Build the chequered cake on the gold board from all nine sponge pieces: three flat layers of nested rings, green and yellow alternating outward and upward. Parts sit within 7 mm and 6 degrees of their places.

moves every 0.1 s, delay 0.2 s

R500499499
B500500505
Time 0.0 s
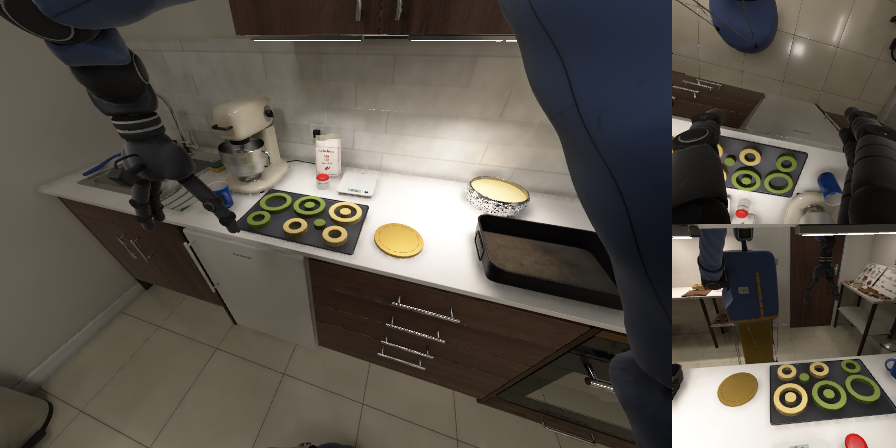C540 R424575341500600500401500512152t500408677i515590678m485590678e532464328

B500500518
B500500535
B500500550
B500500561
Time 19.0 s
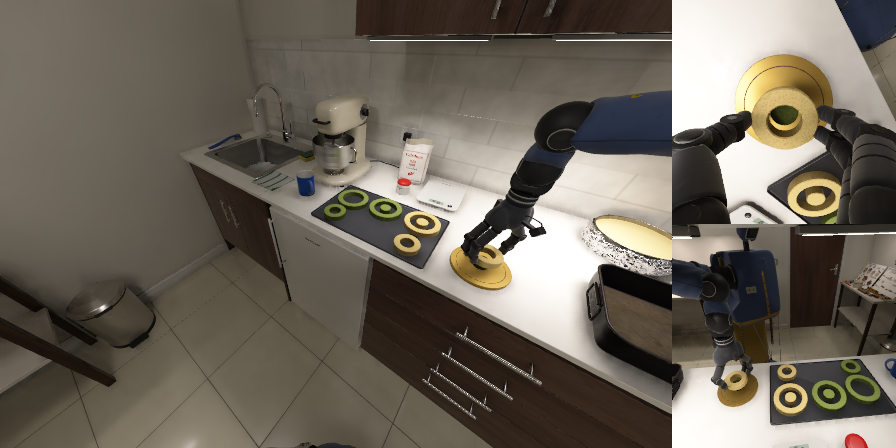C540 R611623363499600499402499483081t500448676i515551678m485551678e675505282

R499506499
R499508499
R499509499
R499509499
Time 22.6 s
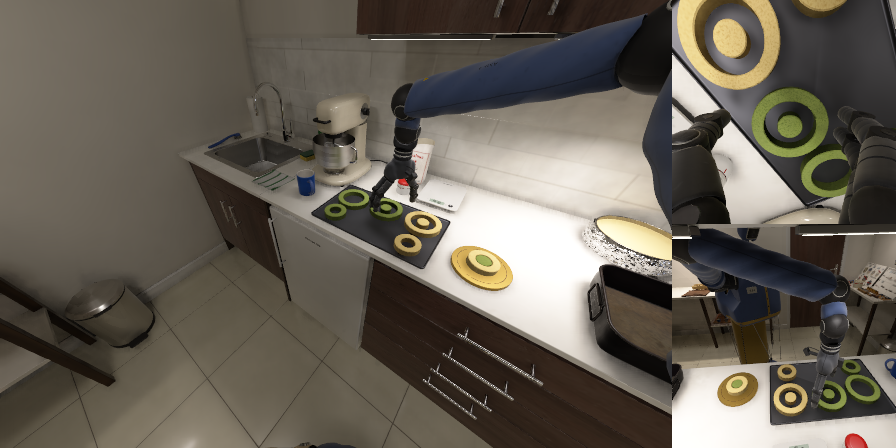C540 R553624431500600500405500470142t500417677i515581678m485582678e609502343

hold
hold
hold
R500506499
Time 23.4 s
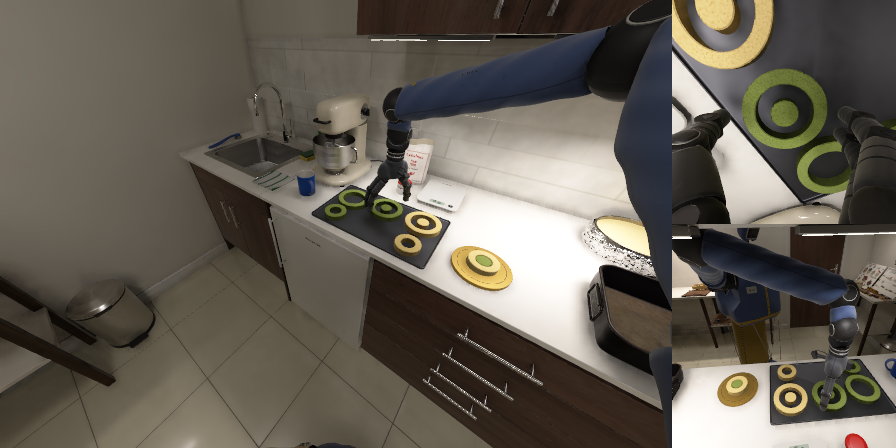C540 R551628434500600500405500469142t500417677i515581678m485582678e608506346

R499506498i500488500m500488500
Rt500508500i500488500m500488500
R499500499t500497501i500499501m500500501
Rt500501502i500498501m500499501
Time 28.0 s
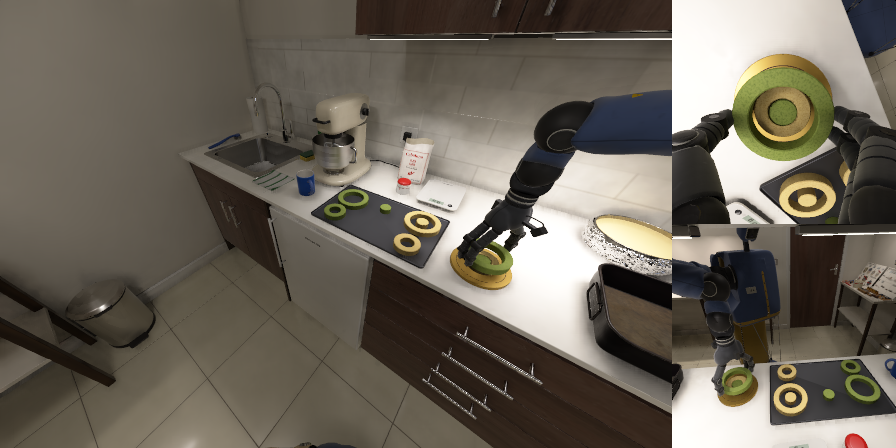C540 R610623363500600500403500475125t500424677i515572678m485571678e675504281

hold
R500498499
hold
hold
hold
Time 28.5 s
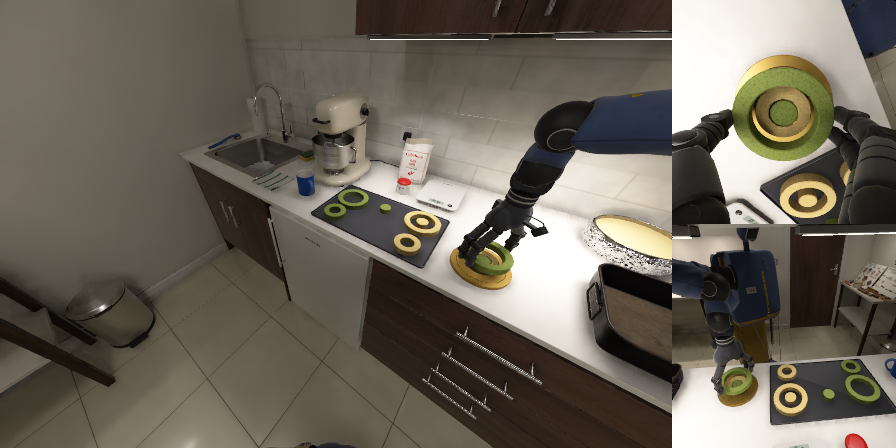C540 R611623363500600500403500475125t500424677i515572678m485571678e675504281

R498501500
R498505500
R498508500
R498509500
R498510499
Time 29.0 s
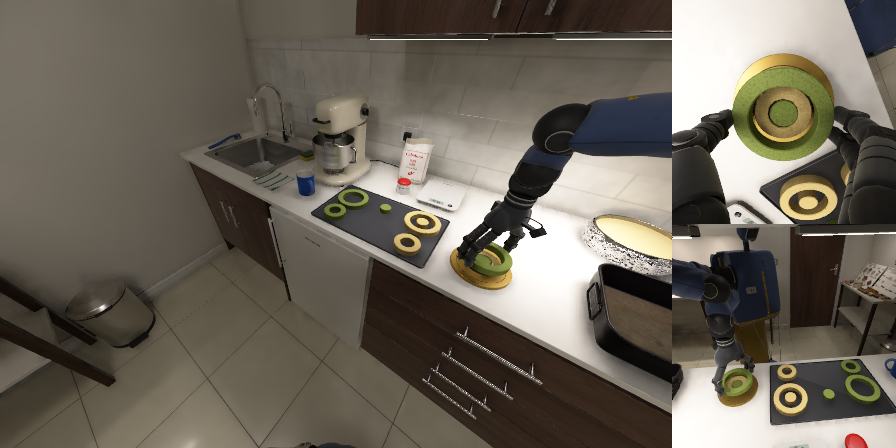C540 R611625363500600500403500475125t500424677i515572678m485571678e675505282

R499509499t500506501i500494501m500494501
R499508499t500502500i500498500m500498500e501504502
R499506499t500499500i500501500m500501500
R499503499t500498500i500502500m500502500
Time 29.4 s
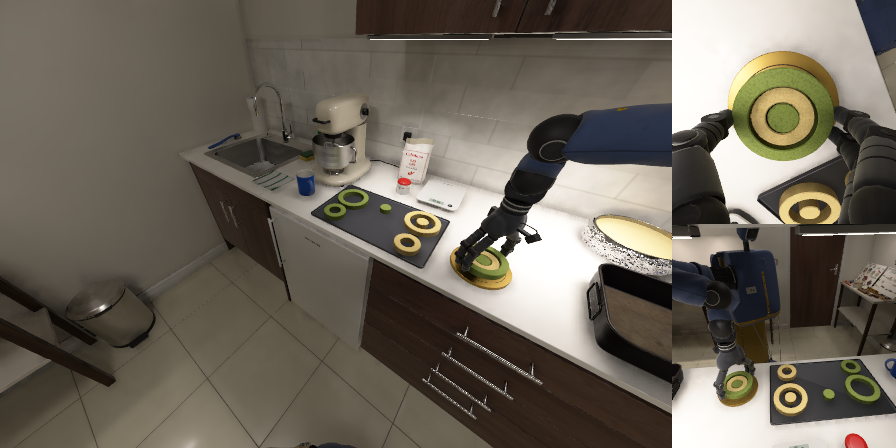C540 R610630363500600500403500475126t500423677i515572678m485571678e675507284

Rt500497500i500504500m500504500
Rt500496500i500505500m500505500
Rt500495500i500508500m500508500
Rt500497500
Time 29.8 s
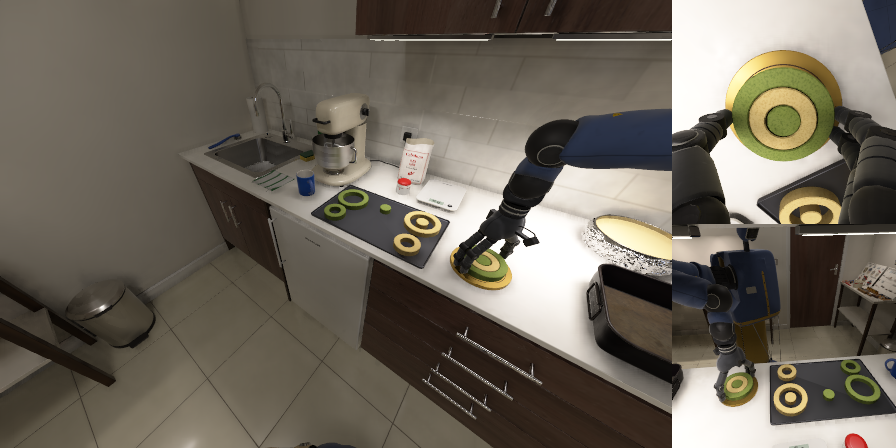C540 R611631363500600500403500475133t500419677i515576678m485575678e675508284

hold
R498498500
hold
R498499500
hold
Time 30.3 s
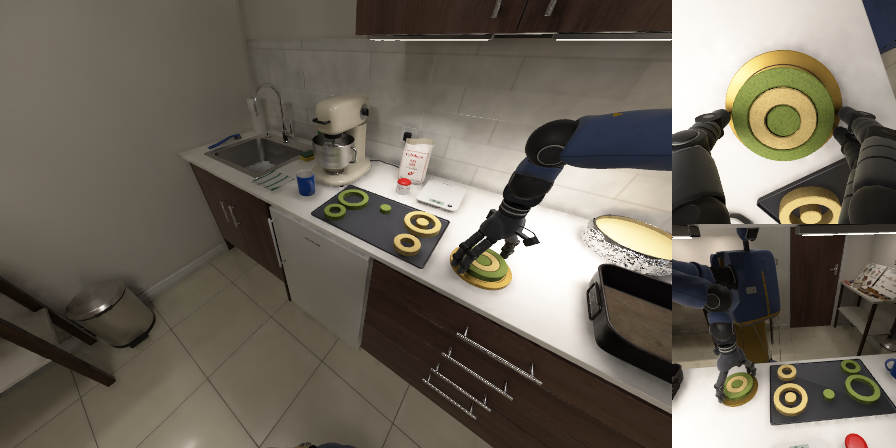C540 R610631363500600500403500475143t500416677i515582678m485581678e675508284

hold
hold
R499491499
R498483500
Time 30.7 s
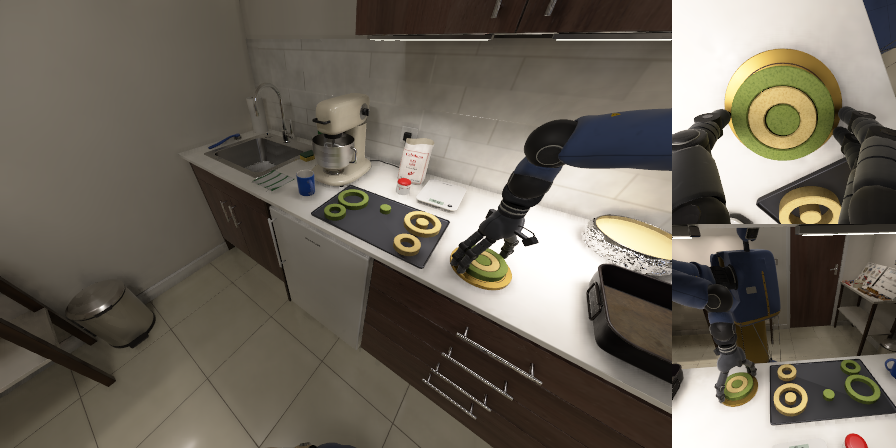C540 R610631363500600500403500475143t500416677i515582678m485581678e675508284

R494477506
R490476514
R482481526e481486523
R475488537500501500500e474486534
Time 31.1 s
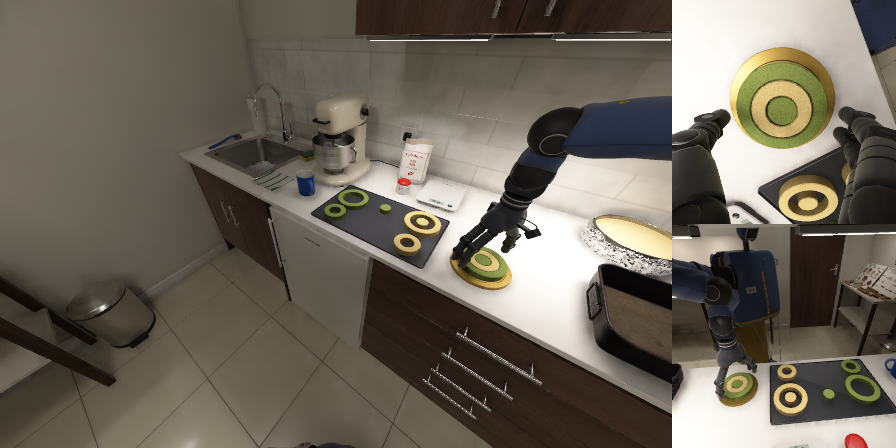C540 R608623366500600500403500475143t500416677i515582678m485581678e672504285

R472494543e471491540
R472497543e471496540
R472500541e470499539
R472500542501501500500e470501538
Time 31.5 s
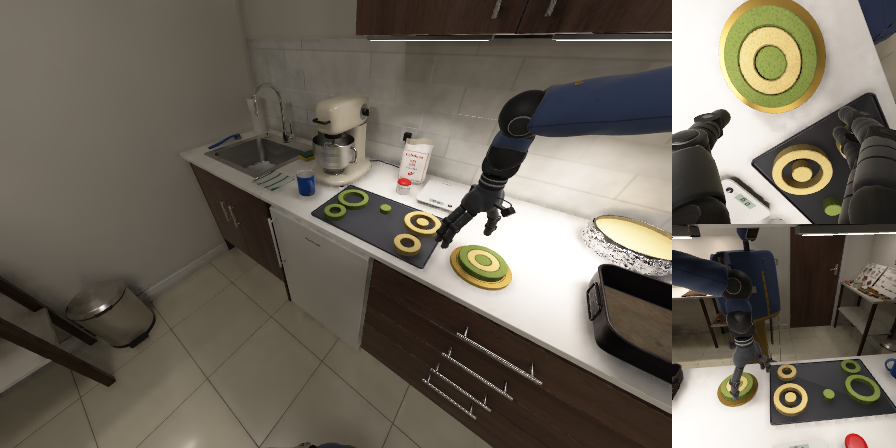C540 R598621383500600500403500476143t500416677i515582678m485581678e661499301

R472501542e469503537
R473503541501501500500e469505536
R476504536e472506531
R480503530e477507525
